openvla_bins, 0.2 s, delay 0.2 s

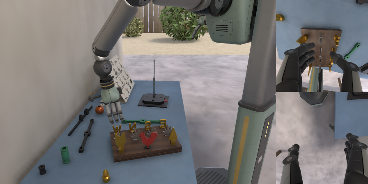R 491 -417 1565, 3 93 36, -99 -3 15, 126, tips 0 -75 145, 23 74 147, 0 74 147, -23 74 147. L -99 110 941, 20 90 38, -17 -35 92, 41, tips 0 31 145, 23 -28 146, 0 -28 146, -23 -28 146. Base. Camera 609, -2 -93 -36

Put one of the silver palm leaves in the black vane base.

128 128 128 128 128 128 255 128 128 128 128 128 128 128 128 128 128 128 128 128 130 129 128 128 127 76 128 129 128 128 127 128 128 127 128 128 127 128 128 128 128
